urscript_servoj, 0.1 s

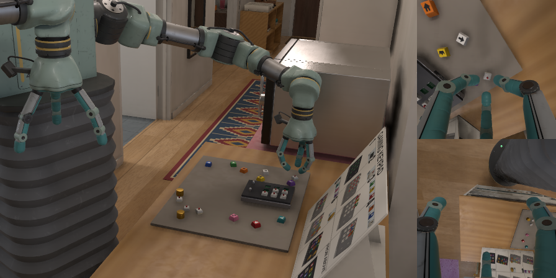R joints 109 39 -89 130 -106 110 146, 353 -143 320, 0 0 -100, 0 100 0, 142, tips 0 -82 147, 71 41 147, -71 41 147. L joints 54 66 -65 72 -128 93 83, 463 551 55, 0 -1 -100, -29 96 -1, 29, tips 0 22 146, 19 -11 147, -19 -12 147. Torso joints 502. Base. Camera 1136 -648 690, -59 71 -38, 76 65 4
servoj([1.8948, 0.6824, -1.5463, 2.2721, -1.8575, 1.9282, 2.5413]) # right
rq_move(0) # right
set_thumb([0.000, -0.082, 0.147]) # right
set_index([0.071, 0.041, 0.147]) # right
set_middle([-0.071, 0.041, 0.147]) # right
servoj([0.9491, 1.1569, -1.1364, 1.2606, -2.2365, 1.6288, 1.4419]) # left
rq_move(203) # left
set_thumb([0.000, 0.022, 0.146]) # left
set_index([0.019, -0.011, 0.147]) # left
set_middle([-0.019, -0.012, 0.147]) # left
set_torso([0.502])
set_base([0.000, 0.000, 0.0000])

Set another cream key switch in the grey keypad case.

servoj([0.9275, 1.1505, -1.1330, 1.2525, -2.2399, 1.6012, 1.4620]) # left
set_thumb([0.000, 0.022, 0.147]) # left
set_index([0.019, -0.011, 0.146]) # left
set_base([0.000, 0.000, 0.0003])
